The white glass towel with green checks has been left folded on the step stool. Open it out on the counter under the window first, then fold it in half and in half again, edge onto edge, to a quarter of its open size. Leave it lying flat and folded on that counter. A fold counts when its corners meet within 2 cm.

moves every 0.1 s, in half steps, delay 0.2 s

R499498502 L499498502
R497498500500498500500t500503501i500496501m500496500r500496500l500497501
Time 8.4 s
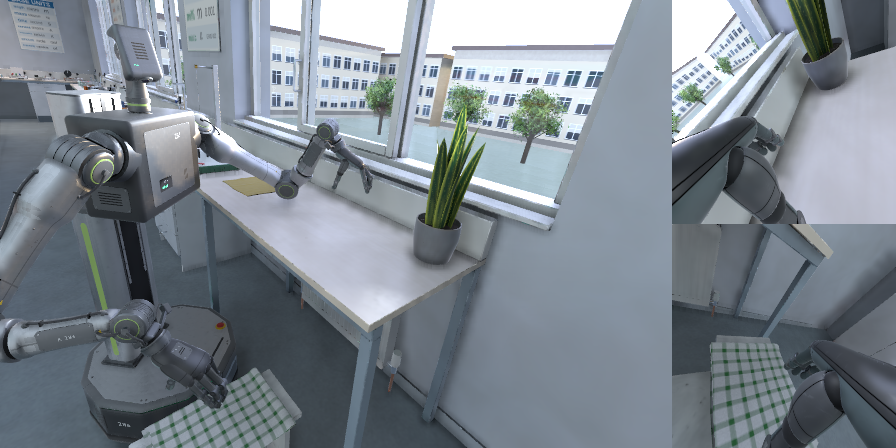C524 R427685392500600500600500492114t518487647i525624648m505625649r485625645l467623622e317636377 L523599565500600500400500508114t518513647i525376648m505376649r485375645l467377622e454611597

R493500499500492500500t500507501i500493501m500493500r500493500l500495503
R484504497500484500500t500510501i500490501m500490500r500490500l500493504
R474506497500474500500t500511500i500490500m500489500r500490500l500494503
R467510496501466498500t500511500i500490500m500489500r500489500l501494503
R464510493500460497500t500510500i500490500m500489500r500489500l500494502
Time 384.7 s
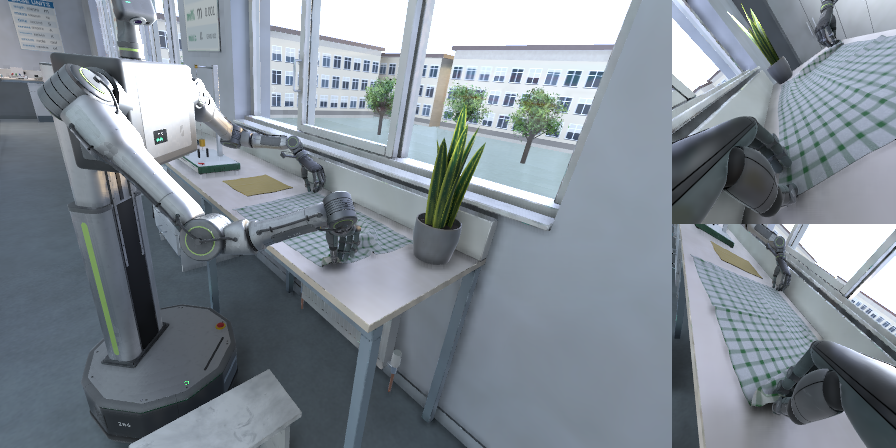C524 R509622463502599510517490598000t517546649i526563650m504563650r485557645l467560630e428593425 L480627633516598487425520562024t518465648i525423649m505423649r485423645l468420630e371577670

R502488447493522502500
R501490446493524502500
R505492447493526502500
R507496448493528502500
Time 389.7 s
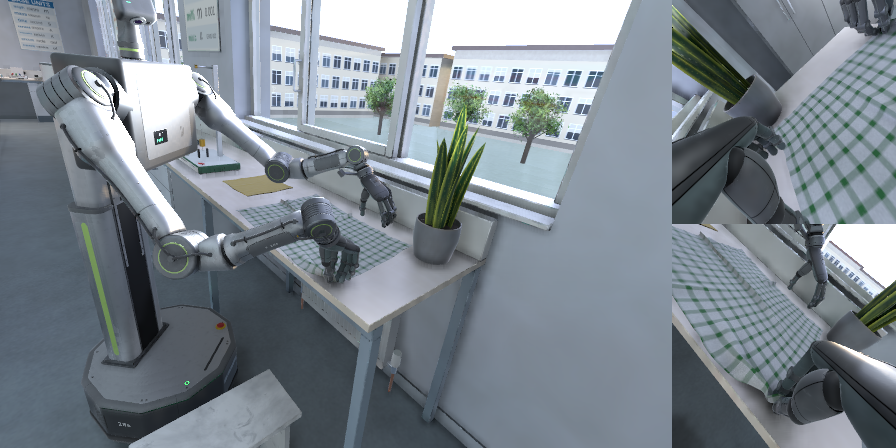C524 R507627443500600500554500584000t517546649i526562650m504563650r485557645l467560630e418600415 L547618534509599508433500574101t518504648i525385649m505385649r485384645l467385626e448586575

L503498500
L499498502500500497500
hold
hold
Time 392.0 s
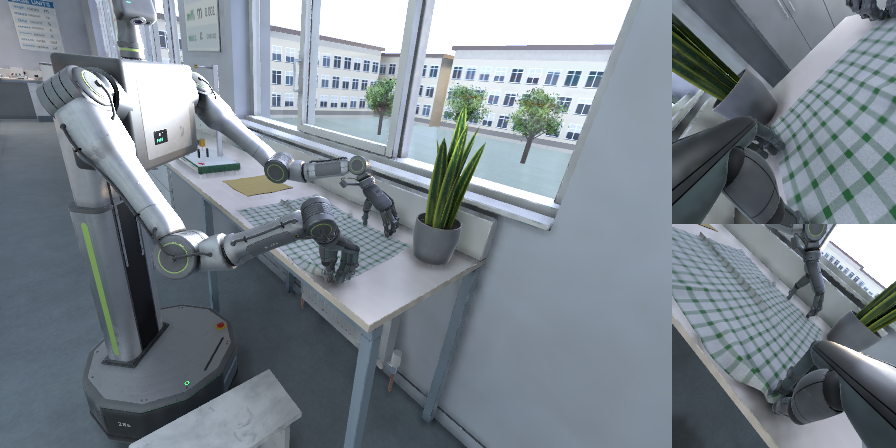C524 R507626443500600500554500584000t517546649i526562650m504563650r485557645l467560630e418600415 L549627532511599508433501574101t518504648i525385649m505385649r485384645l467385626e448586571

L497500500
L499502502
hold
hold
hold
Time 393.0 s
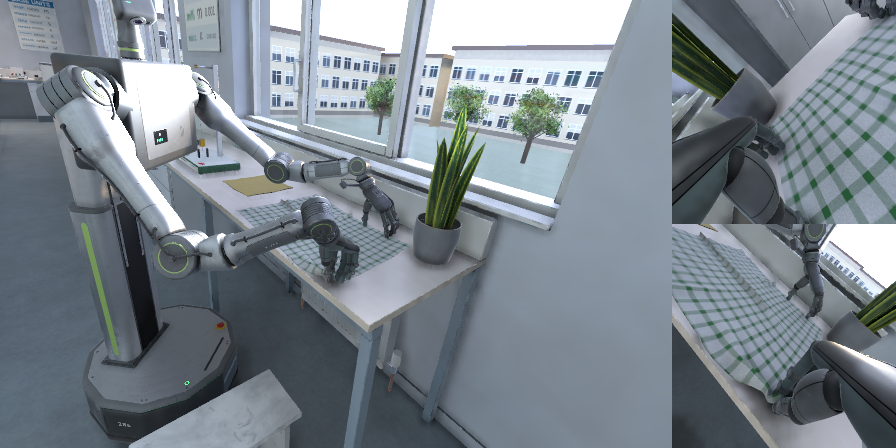C524 R507626443500600500554500584000t517546649i526562650m504563650r485557645l467560630e418600415 L549628532511599508433501574101t518504648i525385649m505385649r485384645l467385626e448586571

hold
hold
L497500500t501499500
L497502500
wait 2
L502502507t501499501
L507502511
L513502519
L519502524
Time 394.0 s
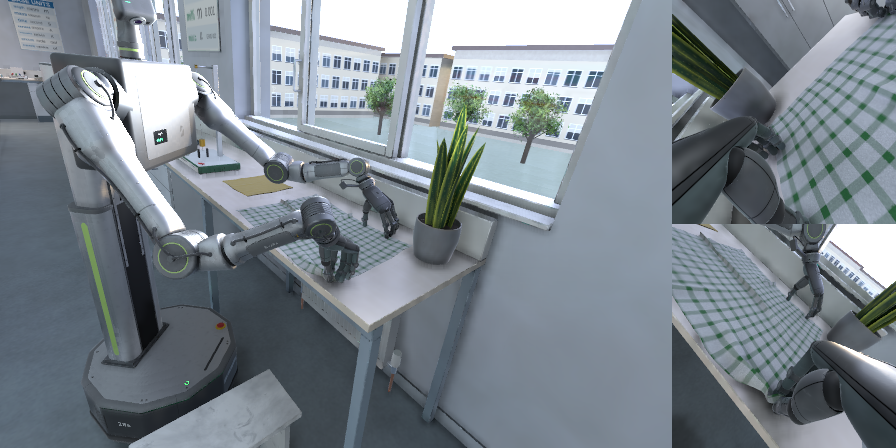C524 R507626443500600500554500584000t517546649i526562650m504563650r485557645l467560630e418600415 L550628532511599508433501574101t518504648i525385649m505385649r485384645l467385626e448586571

L523502529
L524502530t499499500
L519502527i499501500
L515502523
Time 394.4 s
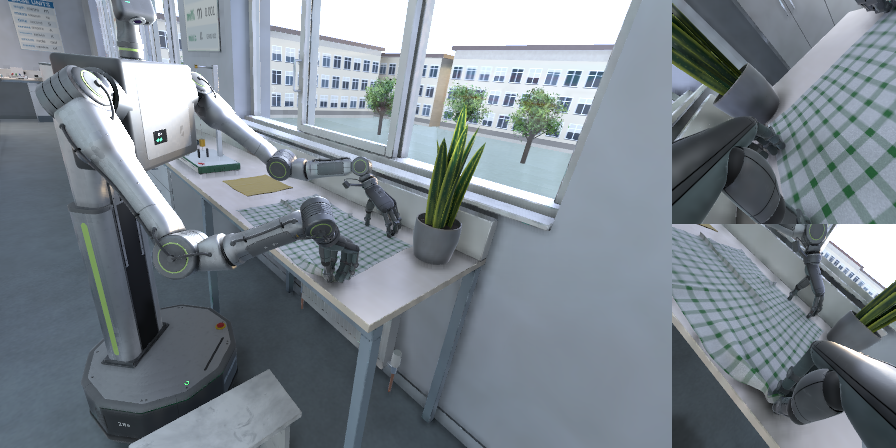C524 R507626443500600500554500584000t517546649i526562650m504563650r485557645l467560630e418600415 L553628535511599509433501574101t519503648i525385649m505385649r485384645l467385626e451582572

Lt498499500
hold
hold
hold
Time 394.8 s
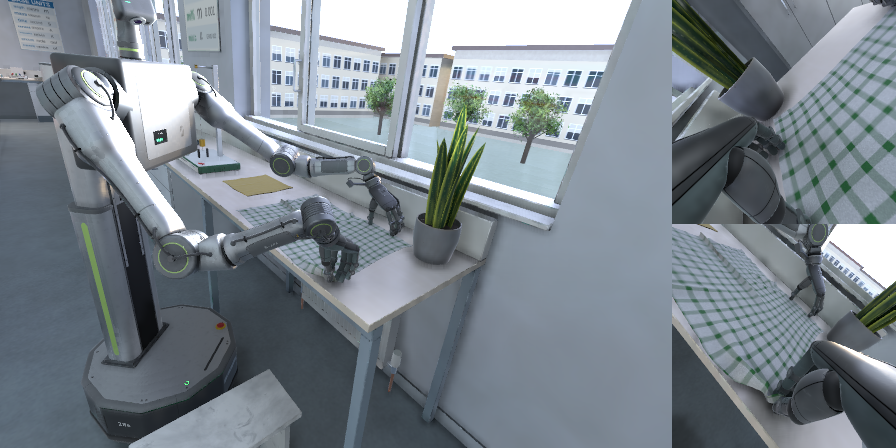C524 R507626443500600500554500584000t517546649i526562650m504563650r485557645l467560630e418600415 L556628538511599508433501574100t519503648i525385649m505385649r485384645l467385626e453579574

Lt497500499
Li500501500
R496498499t505535483i498483492m501493495r500505501l499505501 Lt497501499
R495498496t502507495i499503499m501509498r499517502l498516502
R494498495t501481499i499520500m501521500r500528500l498526501 Lt499501500
R494496495t501474500i499524499m501516499r500523500l500520500
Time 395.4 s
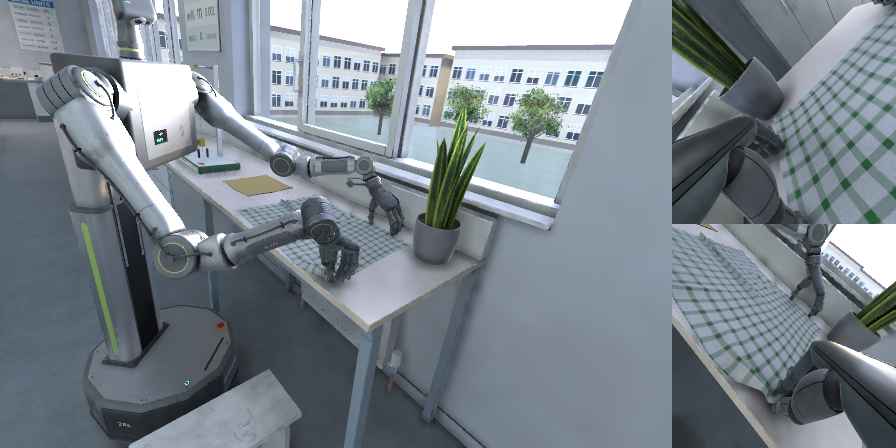C524 R507626443500600500554500584000t517546649i526563650m504564650r485558645l467561630e418600415 L556628538511599508433501574100t517503648i525385649m505385649r485384645l467385626e453579574

R494496495t501472501i498524498m500517500r501511499l501510499
R494496495t500488500i499510499m500508500r501506499l502508499 Li500501500
R494498495t500498500m500504500 Lt501500500
R494498495i501498500
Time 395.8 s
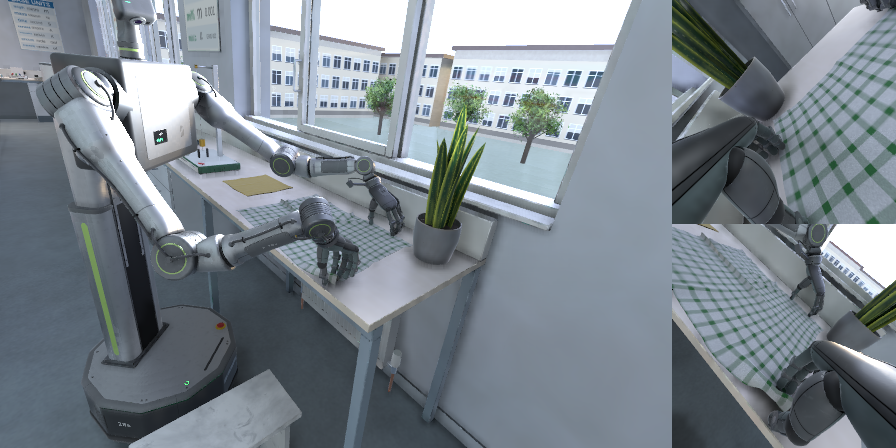C524 R507626442500600500554500584041t518525648i525586649m505584649r485585645l466585631e417600414 L556628538511599508433502574100t516503648i525385649m505385649r485384645l467385626e453579574

R494496495 Lt501500501
R494496495t500501500i500499500
R494496495
R494498495 Lt501501500
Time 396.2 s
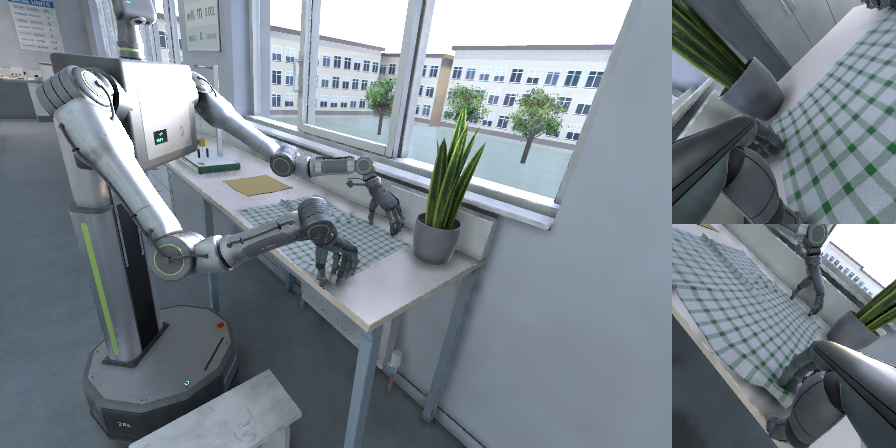C524 R506626441500600500554500584047t518523648i525588649m505588649r486588644l467591630e416600413 L556628538511599508433502574100t517503648i525385649m505385649r485384645l467385626e453579574

R494496495
R494496495 Lt502501500
R494496495
R494498495 Li500501501
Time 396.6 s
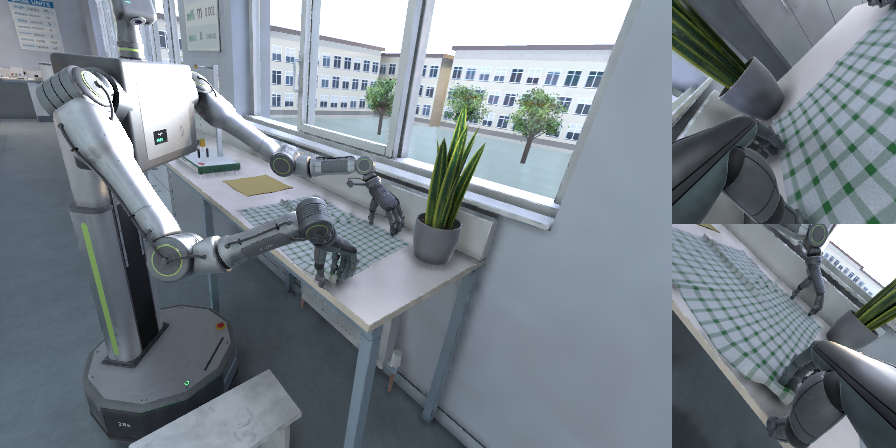C524 R505626440500600500554500584046t518524648i525588649m505588649r486588644l467591630e416600412 L556628538511599508433501574100t517503648i525386649m505385649r485384645l467385626e453579574

R495498496 Lt502501499
R497496497
Lt501499500m500501500r500502500l500501501
Lt500493501i500504500m500503500r500505500l500504502
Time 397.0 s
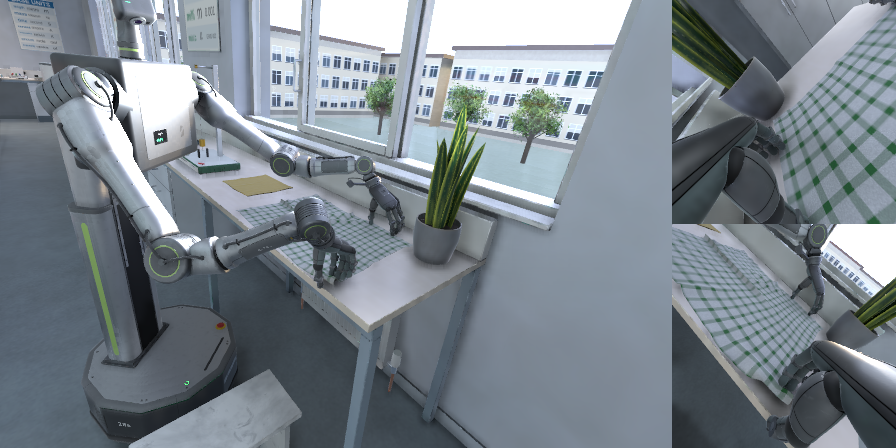C524 R504626439500600500554500584046t518524648i525588649m505588649r486588644l467591630e415600410 L556628538511599508433501574100t518503648i525386650m505385649r485384645l467385626e453579574

Lt500492501i500505500m500504500r500508500l500505502
Lt500495501i500504500m500502500
Lm500502500r500504500l501503501
Lt500499500r500503500l500503501
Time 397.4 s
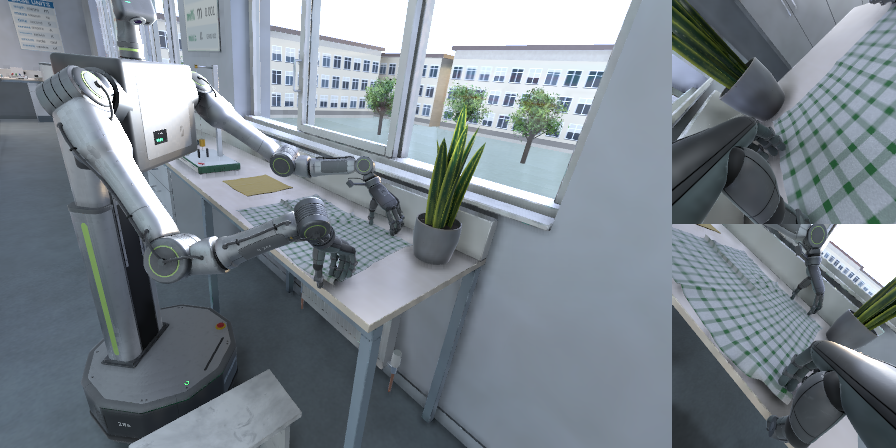C524 R504626438500600500554500584046t518524648i525588649m505588649r486588644l467591630e415600410 L556628538511599508433502574095t518501648i525388650m505388649r485389645l467388628e453579574

hold
Lt500500499
hold
R497492500e504490501 L496496505e505486497
R497480500e504478501 L496484505i500502500m500501500r500501500l501501501e505472497
R497462500e504460501 L497464503t500499501r500502500e505454497
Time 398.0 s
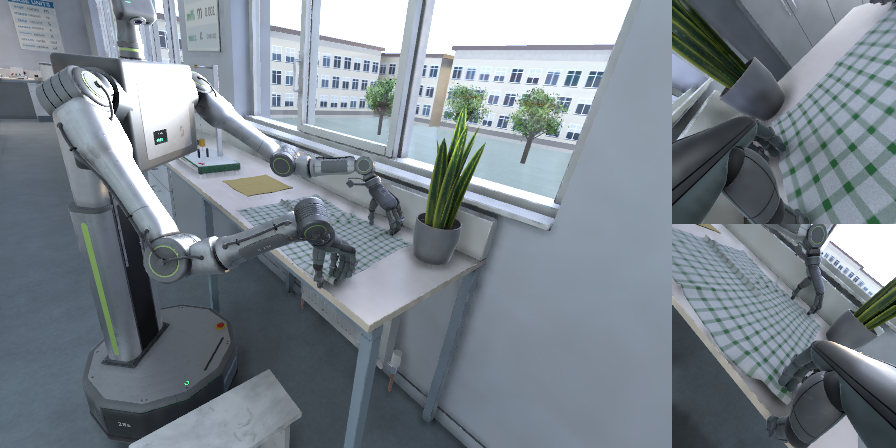C524 R504626438500600500554500584046t518524648i525588649m505588649r486588644l467591630e415600410 L556628538511599508433502574093t518500648i525389650m505390649r485394645l467392629e453579574

R497444503e507448501 L497444503i500499499m500499500r500494500l500495498e508442496
R496432502e510442501 L496430502t500503500i500495500m500495500r500490500l500491496e508436496
R497436503e510442501 L496436502t500504500i500494500l499491497e508436496
R499440502e507442501 L497440500l499493497e508436496
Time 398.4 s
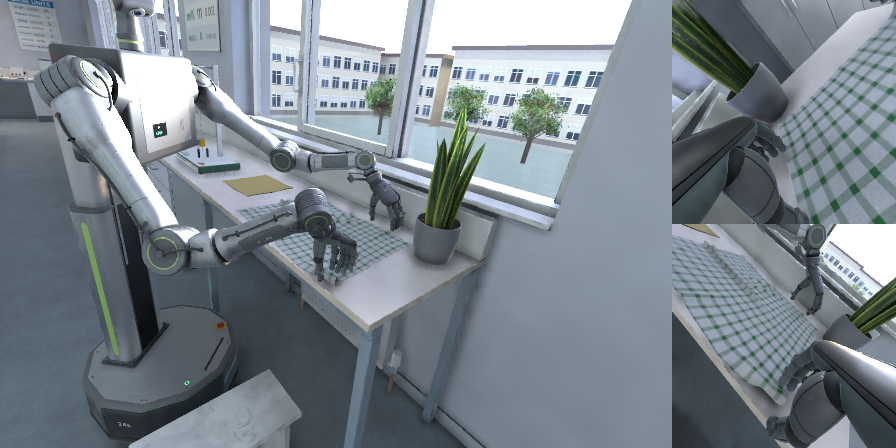C524 R504619438500600500554500584046t518524648i525588649m505588649r486588644l467591630e415595410 L556622539511599508433501574092t518499648i525390649m505390649r485392645l468392629e453574574

R499448502e506444502 L497448500i500499500e507438495
R497448500e506444502 L497448500r500499500e507438495
R497448500e504444501 L496446502e505438497
R497444500e506444502 L496444502e505436497
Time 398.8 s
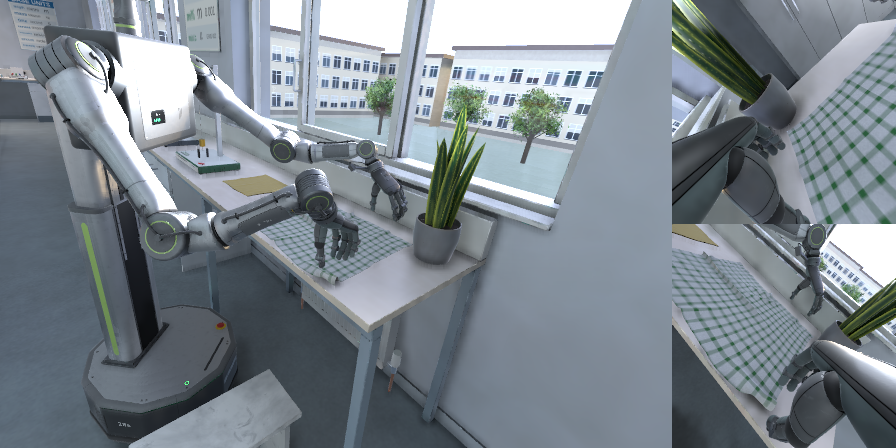C524 R504608438500600500554500584046t518524648i525588649m505588649r486588644l467591630e415585410 L556611538511599508433501574100t518503648i525385649m505386649r485385645l467384626e453565575

R497448500e506444502 L496448502e507438495
R499460502e503450505 L496462502e507440495
L496478502
hold
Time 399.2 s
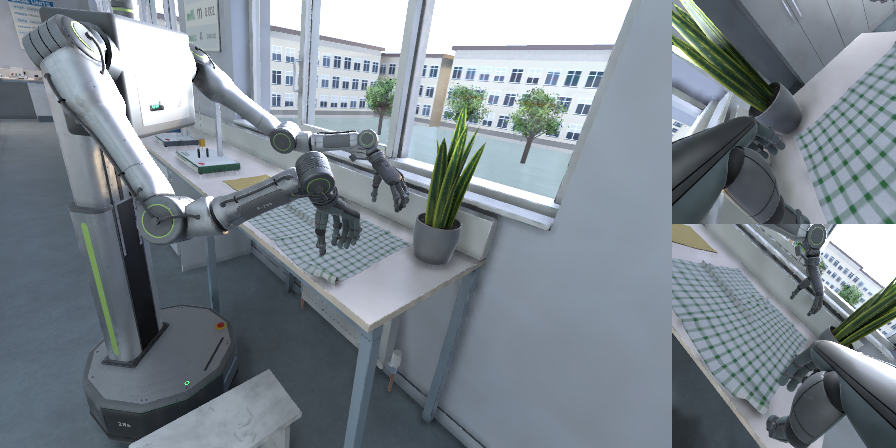C524 R504599438500600500554500584046t518524648i525588649m505588649r486588644l467591630e415576410 L556602539511599508433501574101t518503648i525385649m505386649r485385645l467384626e453555575

hold
hold
L499496502
hold
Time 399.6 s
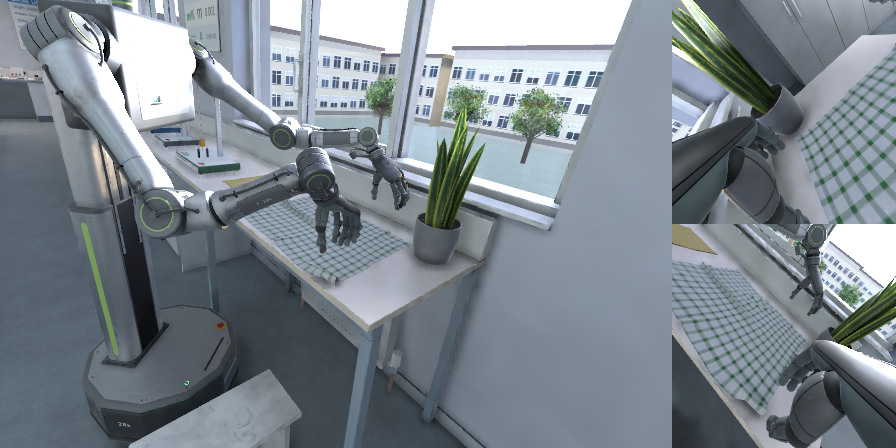C524 R504598438500600500554500584046t518524648i525588649m505588649r486588644l467591630e415573410 L556601539511599508433501574101t518503648i525385649m505386649r485385645l467384626e453552574

Rt500498500i500502500m500502500r500502500l500502500 L496496502i500501500m500502500r500501500l500497499
R499498504t500497500i500503500m500503500r500503500l500503500 L484496507500504500500t500496500i500505500m500505500r500504500l500499500
R502498510500502500500 L472496515500510500500t500493500i500508500m500509500r500508500l500503501
R507498516500506500500 L450494529501520498500t500490500i500510500m500511500r500510500l501507503
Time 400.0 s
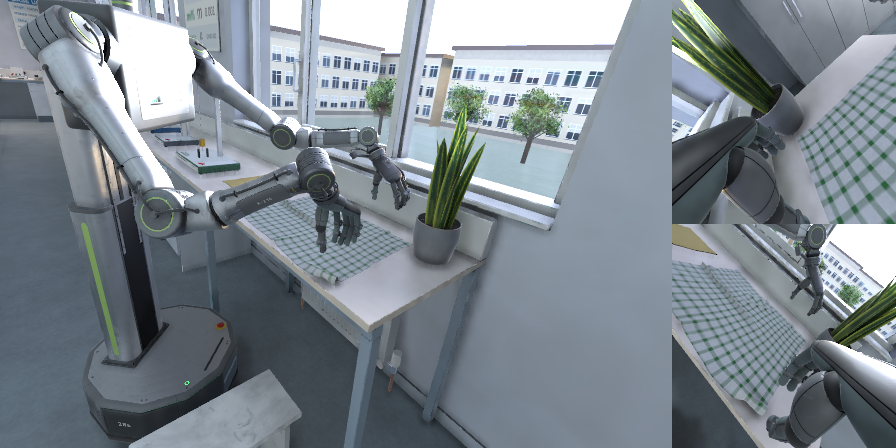C524 R504598438500600500554500584048t518523648i525589649m505589649r485589644l467592630e415573410 L556601539511599508433501574100t518503648i525386649m505386649r485385645l467382625e453552574

R512498526500508500500 L430492540501530498500t500490500i500510500m500511500r500511500l500509504
R514500530500510500500 L412492549501536498500t500490500i500511500m500511500r500511500l500507502
R517500533500510500500 L404490555500540497500t500491500i500511500m500511500r500511500l500508501
R518502531500510500500 L400490557501542498500t500491500i500510500m500505500r500505500l500509500
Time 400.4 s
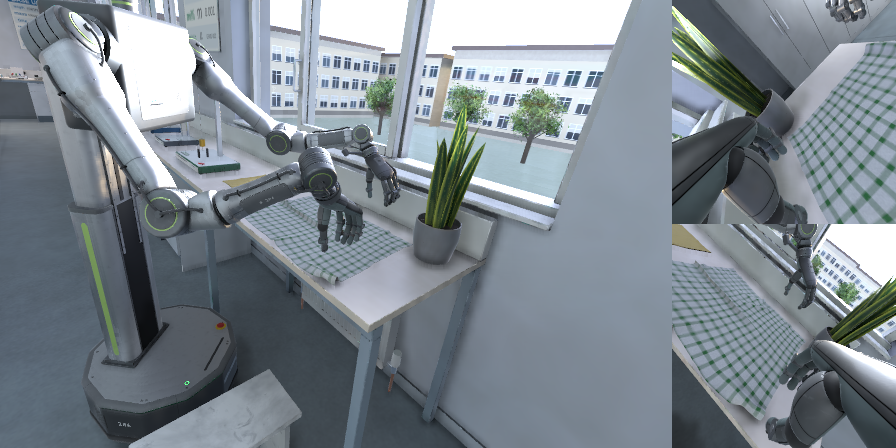C524 R506598441500600500557500582052t518521648i525591649m505591649r485591644l467594630e416573412 L547600543513599508443501582076t518492648i525398649m505399649r485397645l467392629e448558580

R520502532501510498500 L400492557501542498500t500491500i500504500m500505500r500505500l500510500
R520502532501510498500 L400492557501542498500t500499500i500502500m500502500r500504500l500504500
R519500534500510500500 L400492557501544498500t501487498i500509499m500507499l500504500
R520500532498510499500 L399492556503544500500t500500499i500501500m500501500
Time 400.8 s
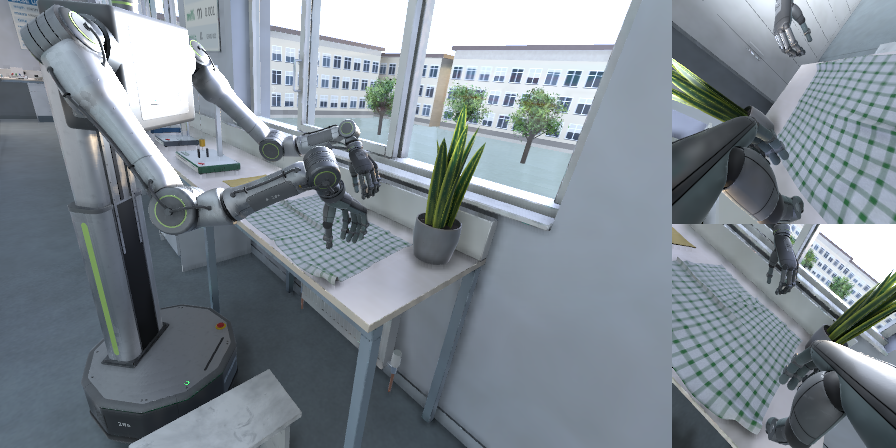C524 R510599447500600500562500578052t518521648i525591649m505591649r485591644l467594630e418573418 L530599553518598505465502594056t518481648i525408649m505408649r485406645l467404630e438568592

R520500532498512499500 L399492559503544500500t500496499i500502500m500501500
R519502534500512497500 L400492557502542501500t499504500i500496500m500498500
R519504534500512500500 L399494556500542500500t499502501m500499500
R520504535500510500500 L398500553498542499500
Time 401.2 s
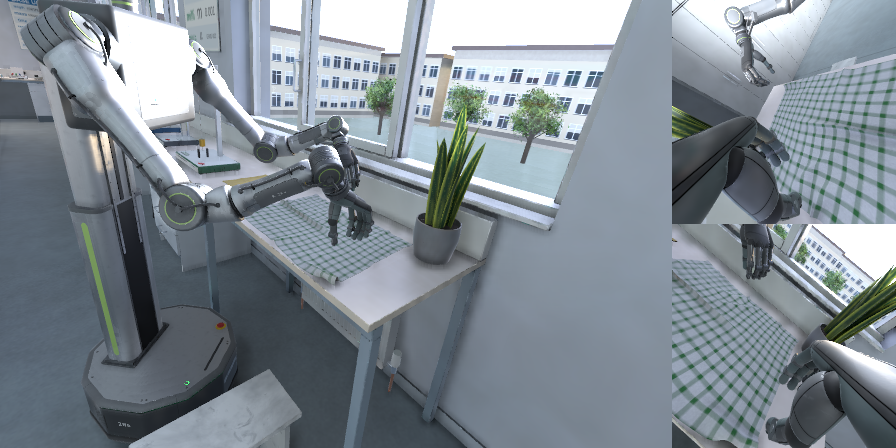C524 R514600453500600500567500574052t518521648i525591649m505591649r485591644l467594630e420573423 L513597563521598501491500600049t518478647i525411649m505411649r485409645l467406630e429573604

R523506535501512498500 L398506553497542497500
R523506538500512497500 L397510552497542497500
R525508539500514497500 L395514551495542496500
R525508542501512498500 L397516549494544498500
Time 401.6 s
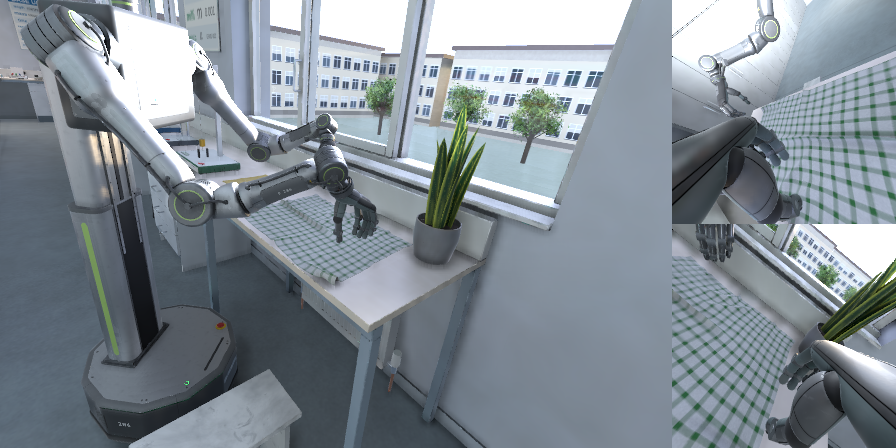C524 R518601459500600501572500569052t518521648i525591649m505591649r485591644l467594630e422573429 L495598572523597495516501599052t518480648i525410649m505410649r485409645l467406630e419576616

R526508540501512498500 L397518549494544498500
R526508540501512498500 L397516549494542498500
R528508539500514497500 L397516549495542496500
R525508539498514499500 L397516549495542496500
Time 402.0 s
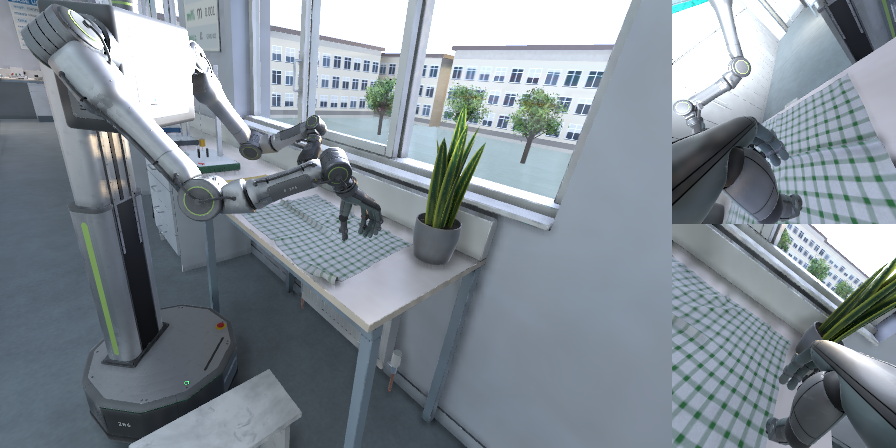C524 R523603467500600501577499563052t518521648i525591649m505591649r485591644l467594630e424572436 L477601580524596486541503591052t518480648i525410649m505410649r485409645l467406630e406578628

R525508539500514497500 L398516548495542496500
R523508538501512498500 L402516546494540498500
R521508534501510498500 L410514542494536498500
R518506525501508498500 L431510533496530499500
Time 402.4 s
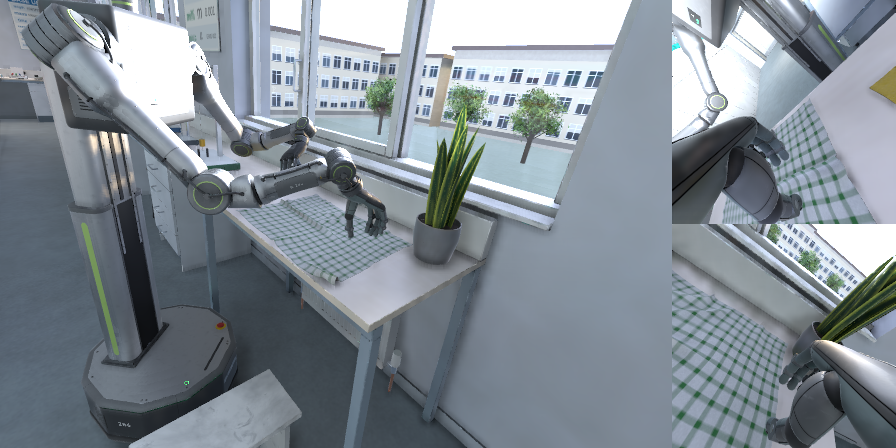C524 R528605474500600501582499557052t518521648i525591649m505591649r485591644l467594630e426570443 L459604589522595478563503578052t518480648i525410649m505410649r485409645l467406630e393577638

R512502517500506497500 L451506521497522497500
R506500508 L473502511
hold
hold
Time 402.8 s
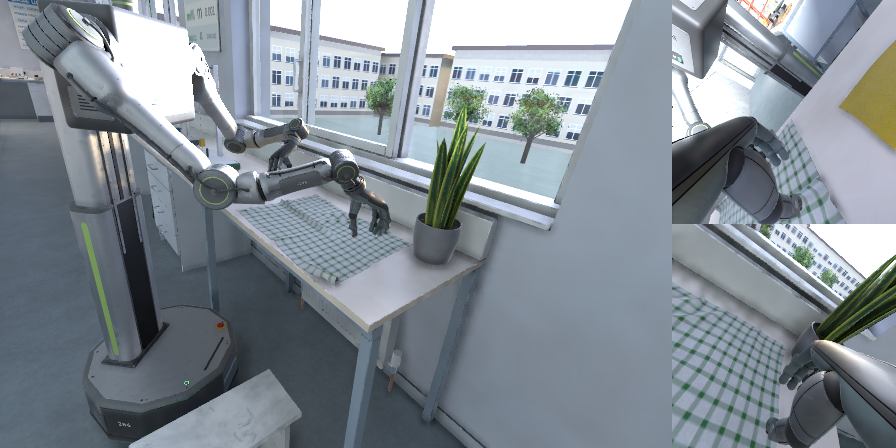C524 R531606479501600501585499553052t518521648i525591649m505591649r485591644l467594630e428569448 L448606594520594471575504566052t518480648i525410649m505410649r485409645l467406630e384575644

R497498497500500500500
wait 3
R497496497 L497498497
L497498495
hold
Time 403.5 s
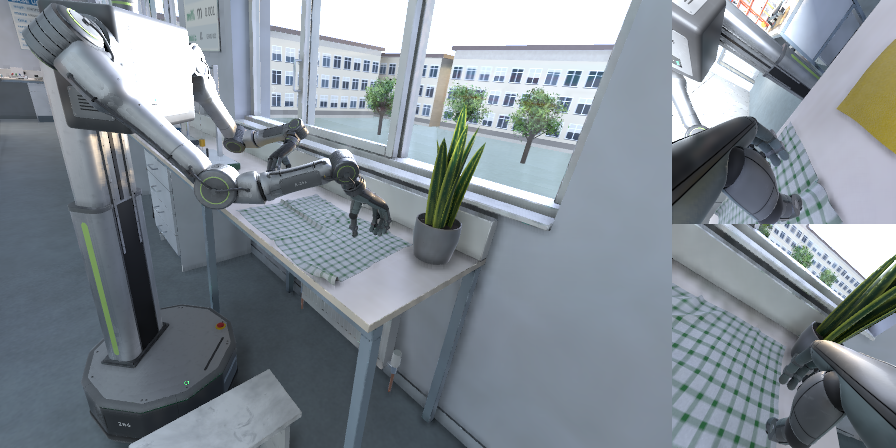C524 R531606479501600501585499552052t518521648i525591649m505591649r485591644l467594630e428569448 L447606594520594471576504565052t518480648i525410649m505410649r485409645l467406630e383575645

R497498497
hold
R497498497
hold
R497502497500498500500 L501504496
R501510498500496500500 L503512490
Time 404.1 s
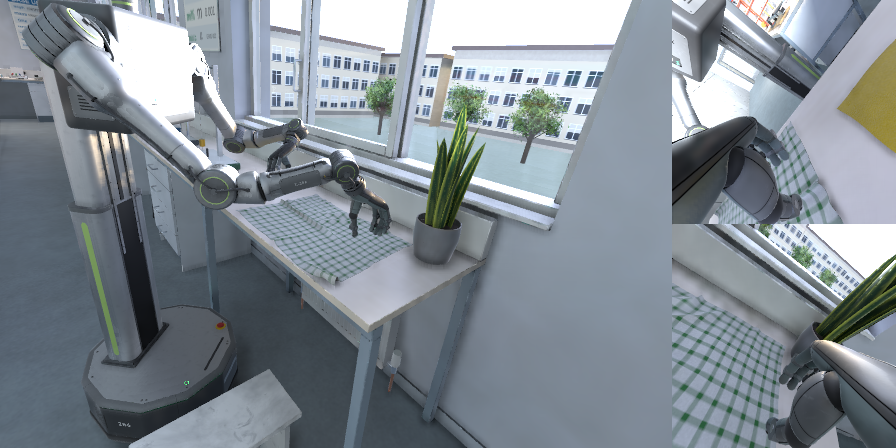C524 R531606479501600501585499552052t518521648i525591649m505591649r485591644l467594630e428569448 L447606594520594471576504565052t518480648i525410649m505410649r485409645l467406630e383575645

R503526500500490500500 L512528479
R509544502500484500500 L521544468
R509558502500480500500 L525556464
R509562502501482498500 L525560464
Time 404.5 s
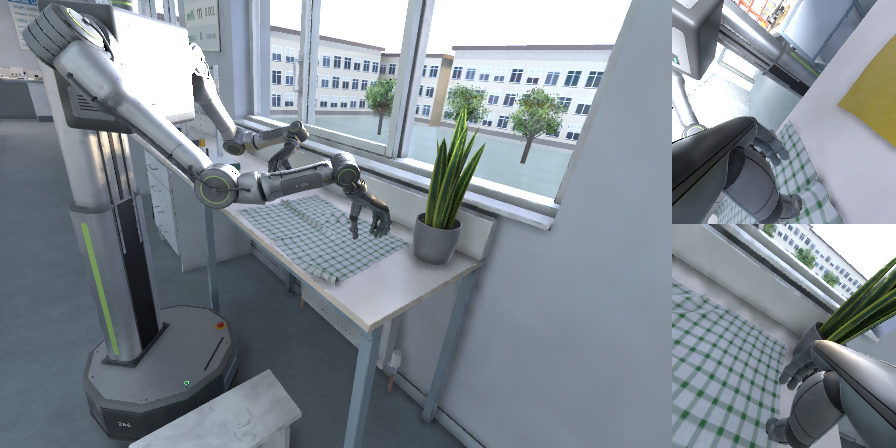C524 R532609479501600501583499556052t518521648i525591649m505591649r485591644l467594630e429568448 L448609592519594471576504565052t518480648i525410649m505410649r485409645l467406630e384577642

R506556502501486498500 L517556473
R502550501501492498500 L507548482
R497538500 L501538493
R496526499 L497526497
